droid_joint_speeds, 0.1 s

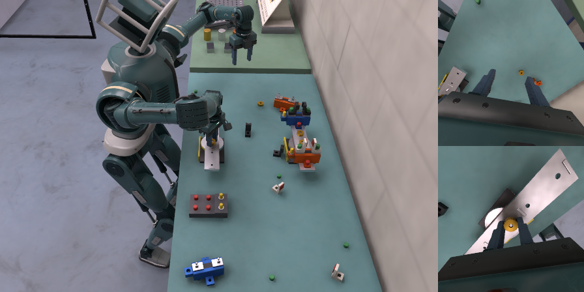R joints 116 19 -120 125 -79 60 117, 311 -49 86, 0 0 -100, -35 -94 0, 27. L joints 89 78 -65 122 -77 110 -1, 342 339 229, 1 0 -100, 74 68 0, 64. Torso joints 405. Base. Camera 581 -1073 1110, -16 69 -70, 97 24 2

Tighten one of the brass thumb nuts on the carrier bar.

[0.00, 0.00, 0.00, 0.00, 0.00, 0.00, 0.00, 1.00, 0.00, 0.00, 0.00, 0.00, 0.00, 0.00, 0.00, 0.42, 0.000, 0.000, 0.000, 0.00]
